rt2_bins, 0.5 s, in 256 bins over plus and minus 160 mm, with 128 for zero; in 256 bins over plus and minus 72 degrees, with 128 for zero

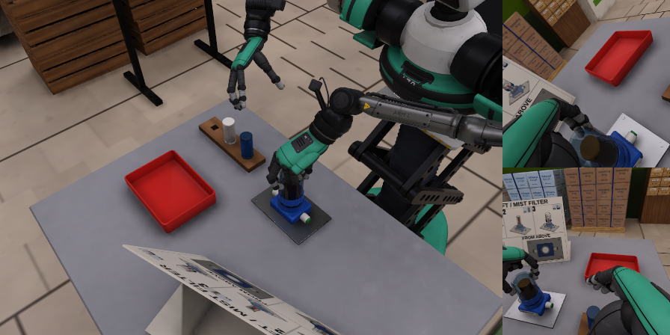R 450 -186 192, 0 64 -77, 100 0 0, 96, tips 15 -12 123, 21 106 124, 4 106 125, -13 107 122, -28 104 102. L 521 20 120, 1 -1 -100, -96 27 -1, 47, tips 13 -13 124, 23 -76 126, 5 -75 126, -10 -42 56, -22 -42 51. Base. Camera 904 468 809, -36 -57 -74, -82 57 -5

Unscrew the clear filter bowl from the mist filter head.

0 128 128 128 128 128 128 0 128 128 128 128 128 128 128 128 128 128 128 128 128 128 128 128 129 128 128 128 163 168 129 128 128 128 128 128 128 128 128 128 127 127 128 128 128 128 128 128
